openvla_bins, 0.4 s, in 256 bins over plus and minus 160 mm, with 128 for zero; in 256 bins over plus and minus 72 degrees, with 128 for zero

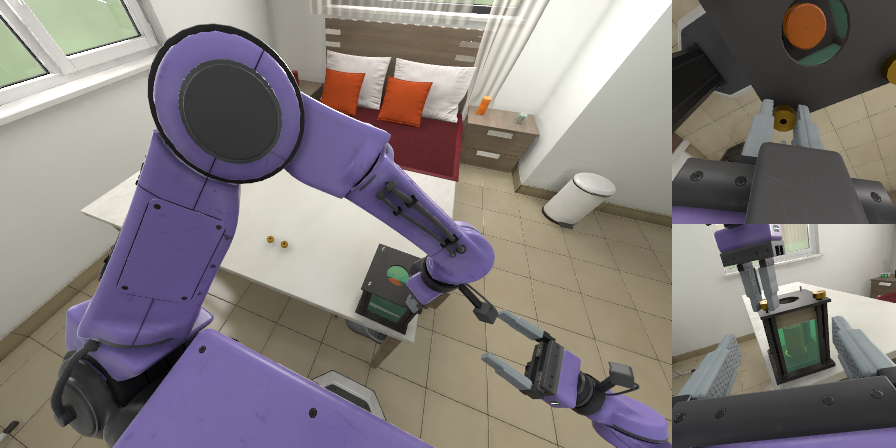R 330 229 462, -77 -51 37, 63 -60 49, 94. L 183 172 507, -1 63 78, 87 -37 31, 24. Base. Camera 692, 0 -63 -77

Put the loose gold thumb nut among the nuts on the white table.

128 128 128 128 128 128 255 129 127 126 128 128 128 56 128 128 128
